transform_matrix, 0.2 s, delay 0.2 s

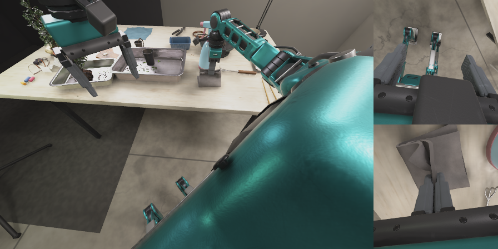R 464 -517 67, 0 0 -100, 70 -71 0, 6. L 403 -76 256, 0 0 -100, 0 -100 0, 94. Camera 95 -46 442, 43 -36 -83, -64 -77 0
right matrix: 0.713 0.701 0.000 0.464 0.701 -0.713 -0.002 -0.517 -0.001 0.001 -1.000 0.067; gripper: 0.006
left matrix: 1.000 0.001 0.000 0.403 0.001 -1.000 0.000 -0.076 0.000 0.000 -1.000 0.256; gripper: 0.094

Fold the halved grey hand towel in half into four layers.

right matrix: 0.628 0.778 0.001 0.476 0.778 -0.628 -0.001 -0.530 0.000 0.001 -1.000 0.057; gripper: 0.004
left matrix: 1.000 0.000 0.000 0.403 0.000 -1.000 0.000 -0.076 0.000 0.000 -1.000 0.256
